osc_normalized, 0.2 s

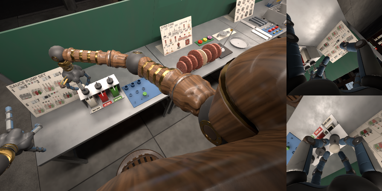R 755 109 1053, 0 0 -100, 99 10 0, 50, tips 0 -34 179, 35 0 179, 0 35 178, -35 0 179. L 570 440 1082, 75 2 -66, -3 100 0, 57, tips 0 39 179, 146 0 158, 0 -38 179, -145 0 158. Base. Camera 97 -28 1772, 45 -25 -86, -48 -88 0

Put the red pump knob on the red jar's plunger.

[-0.026, -0.082, 0.107, -0.002, 0.001, 0.014, 0.45, 0.000, -0.009, 0.002, 0.012, 0.000, 0.000, 0.000, 0.009, 0.001, -0.010, 0.000, -0.001, 0.000, 0.000, 0.000, 0.000, 0.000, 0.000, 0.41, 0.000, 0.000, 0.000, 0.000, 0.000, 0.000, 0.000, 0.000, 0.000, 0.000, 0.000, 0.000, 0.000, 0.000, 0.000]
